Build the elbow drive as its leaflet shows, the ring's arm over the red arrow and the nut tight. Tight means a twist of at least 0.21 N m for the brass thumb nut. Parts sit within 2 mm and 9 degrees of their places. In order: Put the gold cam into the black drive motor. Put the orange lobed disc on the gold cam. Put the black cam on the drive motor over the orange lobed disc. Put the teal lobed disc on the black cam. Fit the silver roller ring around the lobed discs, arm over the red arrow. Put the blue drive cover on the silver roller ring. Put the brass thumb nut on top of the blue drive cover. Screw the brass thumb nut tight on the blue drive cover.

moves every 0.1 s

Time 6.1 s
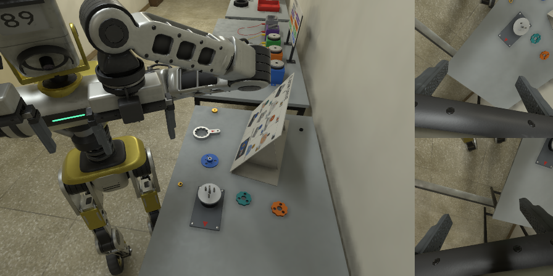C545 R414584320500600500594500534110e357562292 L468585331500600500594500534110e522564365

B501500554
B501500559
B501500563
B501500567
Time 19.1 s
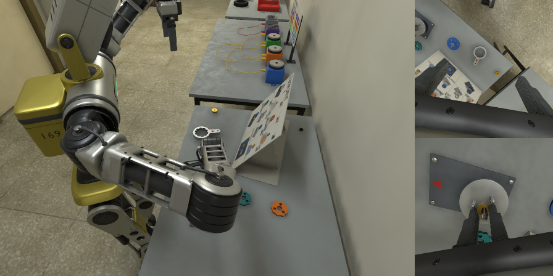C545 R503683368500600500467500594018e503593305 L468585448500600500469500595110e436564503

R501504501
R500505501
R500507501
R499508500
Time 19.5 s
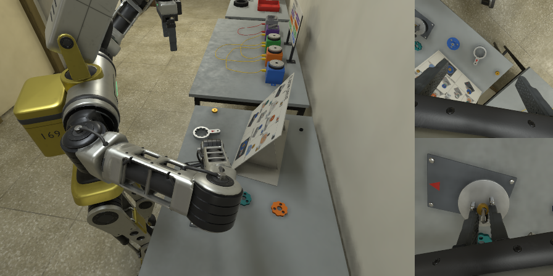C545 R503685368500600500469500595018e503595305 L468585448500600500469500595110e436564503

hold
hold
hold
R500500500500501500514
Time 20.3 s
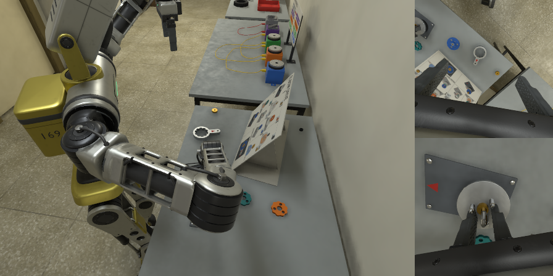C545 R503686368500600500469500595024e503595305 L468585448500600500469500595110e436564503

R500487500e499489498
R501476500500501500500
R502466499500502500500
R516469497500507500540
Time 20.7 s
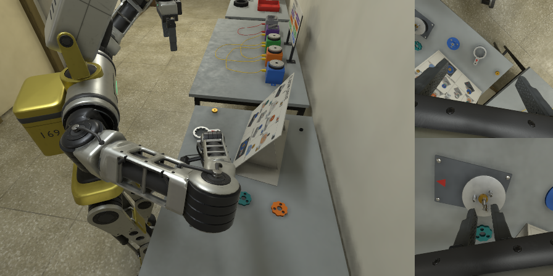C545 R504675368500600500472500596029e502590303 L468585448500600500469500595110e436564503

R540483493500514500540
R557498491500520500533
R561509490500522500500
R561514490500521500500e509508515
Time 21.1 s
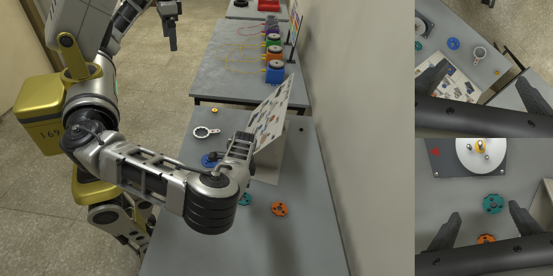C545 R528675364500600500501500600078e502590302 L468585448500600500469500595110e436564503

R561516490500521500500e511509520
R562518490500522499500
R562520490499522499500
R554522492500519499500
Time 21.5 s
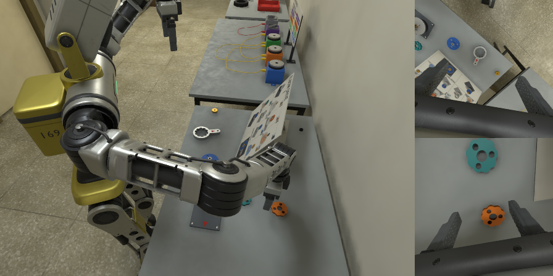C545 R554683359499600500532500595078e507595313 L468585448500600500469500595110e436564503

R541525494500514499500
R527523495500509499500
R513517498
R505511500
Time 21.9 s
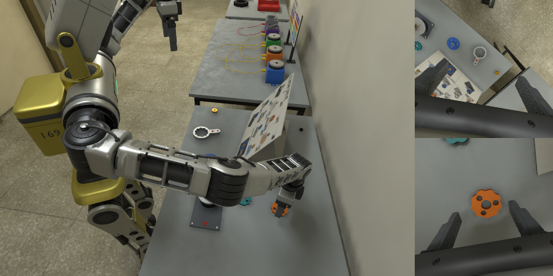C545 R564691358499600500543500590078e509604322 L468585448500600500469500595110e436564503

hold
hold
hold
hold
R500505500
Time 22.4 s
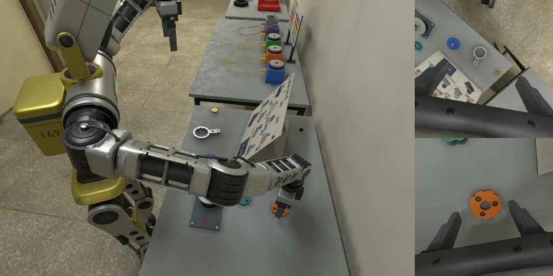C545 R564692358500600500542500591078e509605323 L468585448500600500469500595110e436564503

R500511501
R501514502
R501514502
R500510501
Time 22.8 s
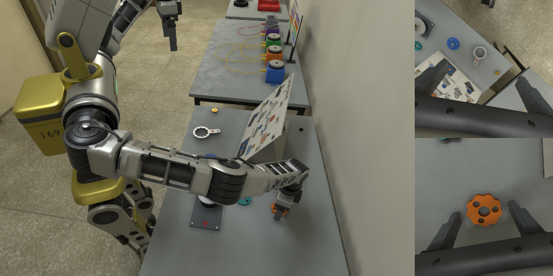C545 R564698358500600500542500591078e509609326 L468585448500600500469500595110e436564503

R500505500
R500502500
hold
hold
R500500500500500500460
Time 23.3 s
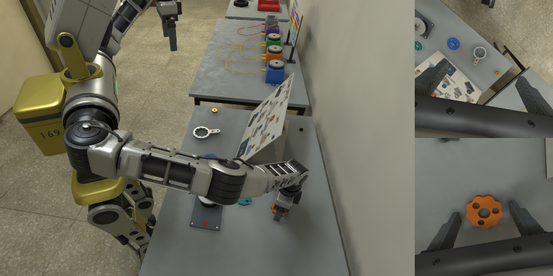C545 R564699358500600500542500591078e509610326 L468585448500600500469500595110e436564503

R500500500500500500460
R500500500500500500460
R500500500500500500490
R500500500500500500490
R500500500500500500490
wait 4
R500491500
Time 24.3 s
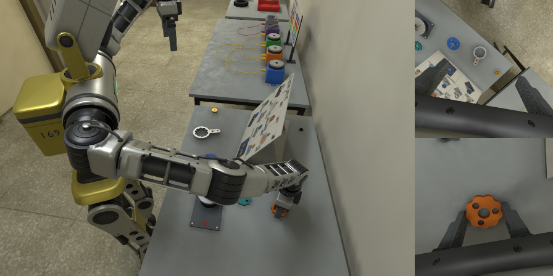C545 R564699358500600500542500591055e509610326 L468585448500600500469500595110e436564503

R498481501500501500500
R487471502500506500500
R473467504500513500500
R459469505500517501500e494466469
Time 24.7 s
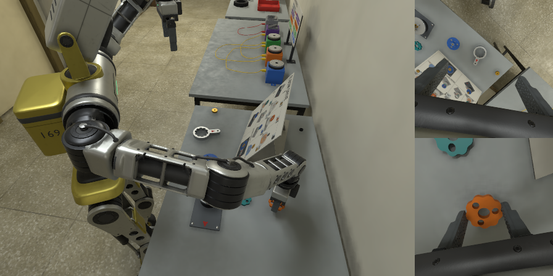C545 R559687359501600500551499586055e508601318 L468585448500600500469500595110e436564503

R449474507500519501500
R444478508500520501500
R442480509500521501500
R441482508500521501500
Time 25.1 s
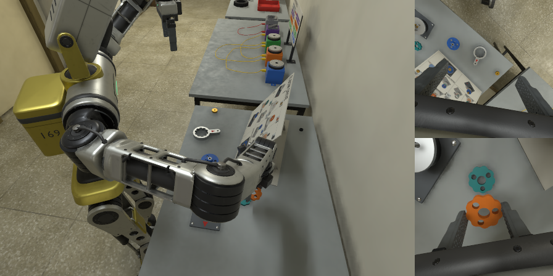C545 R536677363501600500573499568055e504590306 L468585448500600500469500595110e436564503

R442483508500520501500
R442484508500520501500
R444488507499520501500e496491495
R454500506500515501500e500497501
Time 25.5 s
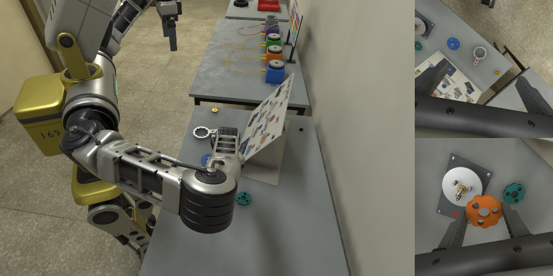C545 R511671366501600500590500543055e500585301 L468585448500600500469500595110e436564503

R466513504500509501500
R482518503e504514503
R494516501e502518500
R500511500
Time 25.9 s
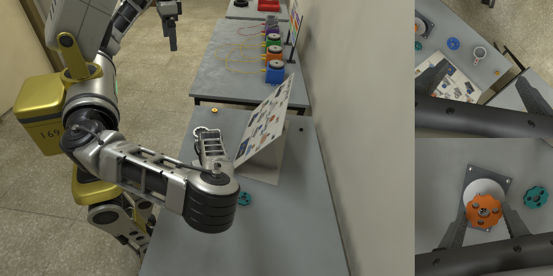C545 R502677367500600500593500536055e502590302 L468585448500600500469500595110e436564503

R500506500
R500503501
R500503501
R500503500
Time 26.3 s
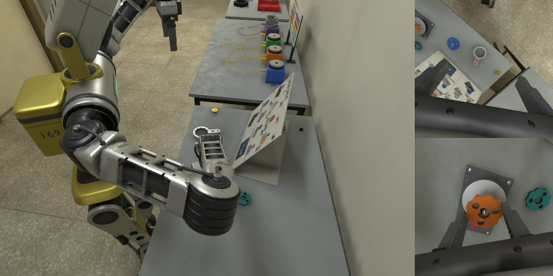C545 R502679367500600500593500536055e502592303 L468585448500600500469500595110e436564503

hold
hold
hold
R500502500500501500509
R500505501
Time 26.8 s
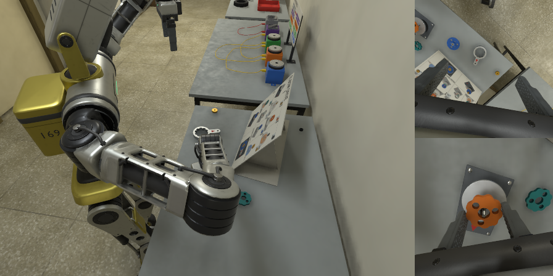C545 R502679367500600500594500535055e502592303 L468585448500600500469500595110e436564503

R500507501
R500508500500500500509
R500507500
R500506500
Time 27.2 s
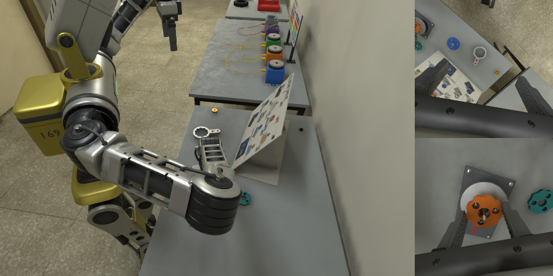C545 R502683367500600500594500535056e503594304 L468585448500600500469500595110e436564503

R500504499
hold
R500501499
R500502499
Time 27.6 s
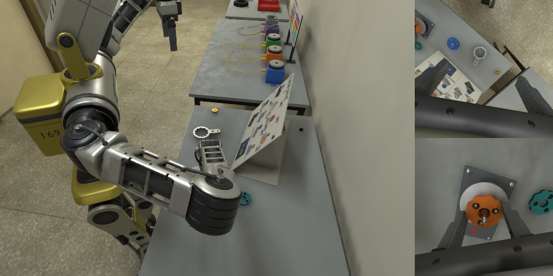C545 R502684367500600500594500535056e503594304 L468585448500600500469500595110e436564503

R500502499
R499502499
R500502500
R501502500
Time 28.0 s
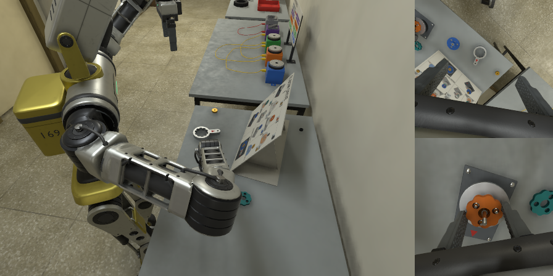C545 R502685367500600500594500535056e503595304 L468585448500600500469500595110e436564503

R500503500
R499504500
R499505500500500500509
R500505500
